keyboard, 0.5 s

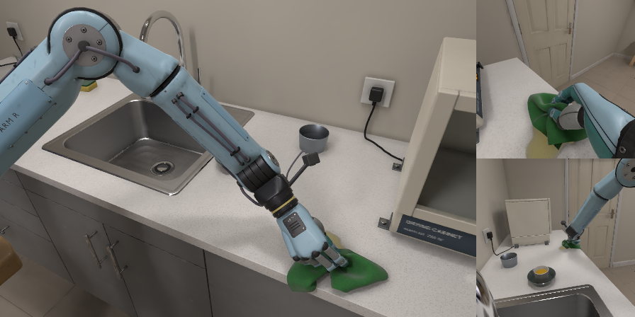R 183 572 441, 63 77 1, 11 -7 -99, 0, tips 21 51 120, 24 64 127, 6 50 122, -10 43 56, -22 42 51. Camera 600, -2 59 81, 100 3 0

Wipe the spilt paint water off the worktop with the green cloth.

> a1 w1
